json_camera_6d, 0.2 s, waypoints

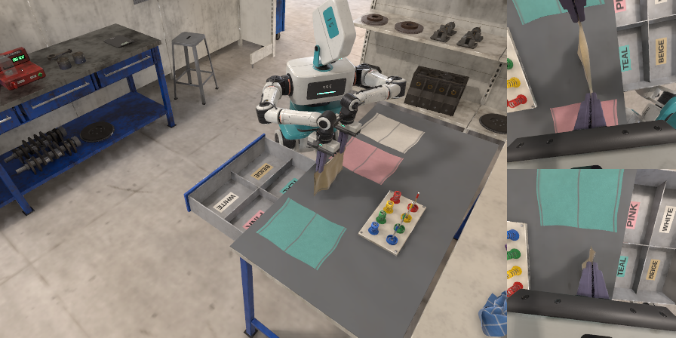R 292 0 1540, 2 74 67, -75 -44 50, 2. L 408 -90 1634, 2 73 68, -74 -44 50, 2. Base. Camera 2052, -2 -74 -67
{"right": {"position": [0.292, 0.000, 1.540], "rotation": [-0.665, 0.513, -0.543, -0.746, -0.438, 0.501], "gripper": 0.002}, "left": {"position": [0.408, -0.090, 1.634], "rotation": [-0.670, 0.515, -0.535, -0.742, -0.443, 0.503], "gripper": 0.002}, "base": [0.000, 0.000, 0.000]}

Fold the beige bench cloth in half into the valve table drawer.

{"right": {"position": [0.291, 0.000, 1.540], "rotation": [-0.666, 0.514, -0.541, -0.746, -0.437, 0.502], "gripper": 0.000}, "left": {"position": [0.407, -0.090, 1.634], "rotation": [-0.670, 0.516, -0.534, -0.742, -0.442, 0.504], "gripper": 0.000}, "base": [0.000, 0.000, -0.064]}
